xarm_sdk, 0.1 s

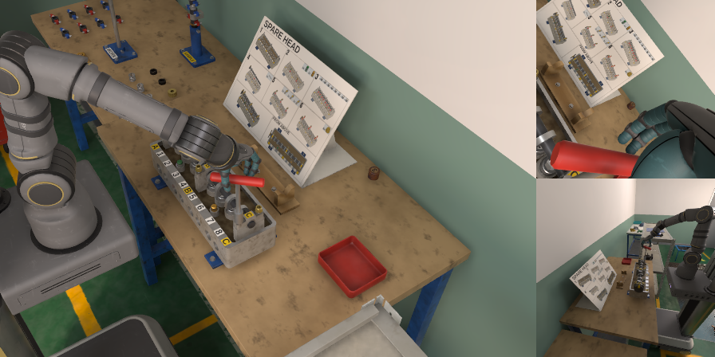R 382 -186 281, 0 1 -100, 97 26 0, 45, tips 13 9 105, 18 68 105, 3 65 105. Base. Camera -18 -880 1101, 39 58 -72, 84 -55 2
arm.set_servo_cartesian([381.9, -185.7, 280.5, 179.8, -0.6, 104.9])
arm.set_gripper_position(477)
arm.move_thumb(13.1, 8.8, 104.8)
arm.move_index(17.6, 67.9, 105.2)
arm.move_middle(3.3, 65.4, 105.4)
base.move(0.0, 0.0, 0.0)

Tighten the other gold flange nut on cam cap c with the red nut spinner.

arm.set_servo_cartesian([381.8, -185.7, 280.1, 179.8, -0.6, 104.9])
arm.set_gripper_position(384)
arm.move_thumb(13.1, 12.8, 104.8)
arm.move_index(17.6, 62.9, 105.2)
arm.move_middle(3.3, 63.3, 105.4)
